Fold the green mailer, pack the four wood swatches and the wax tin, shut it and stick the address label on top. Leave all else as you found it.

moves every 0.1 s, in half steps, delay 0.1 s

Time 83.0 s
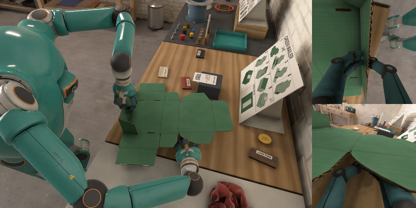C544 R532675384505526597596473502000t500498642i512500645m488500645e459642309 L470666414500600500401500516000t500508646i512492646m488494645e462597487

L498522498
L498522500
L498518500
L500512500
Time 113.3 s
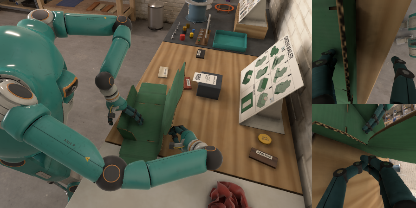C544 R519671386459547578502415552000t500500642i512499645m488499644e471636324 L467686413527596496405527514126t500575645i512426647m488426647e462607486

Rt500515490i500486492
Rm500487492
Rt500516490m500486492
Ri500485492
hold
Rt500515490i500486492m500487492
Rt500514491i500487492m500488493
hold
R499504490t500515490i500486492m500487492
R492514471498500502500t500516490m500486492
R489522457498498504500 Li500508503
R489524451498498504500
R487526451498498504500
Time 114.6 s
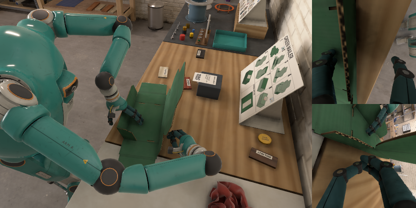C544 R517674381458547577503415553000t500500642i512499645m488499644e469637321 L467686413527596496405527514126t500575645i512426647m488426647e462607486

R485524453498498504500
R483518461
R478506476e482500467
R477498490498504502500e477500460
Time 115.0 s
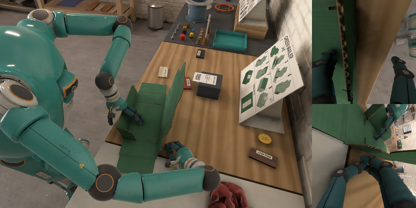C544 R514678371456547576504416554000t500500642i512499645m488499644e467638317 L467686413527596496405527514126t500575645i512426647m488426647e462607486

R478496497496512506500
R482496499493516508500
R484496499493518508500
R486496499493520508500
